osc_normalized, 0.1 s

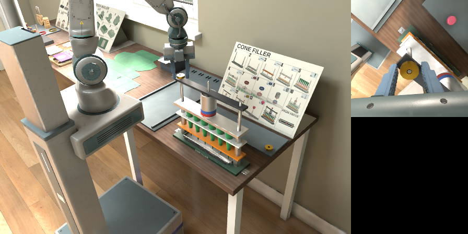R 298 -218 288, 0 -1 -100, 66 -75 1, 38. Base. Camera -469 -913 832, 59 57 -58, 66 -75 -7

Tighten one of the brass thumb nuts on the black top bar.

[0.000, 0.000, 0.000, 0.000, 0.000, 0.287, 0.31, 0.000, 0.000, 0.000]
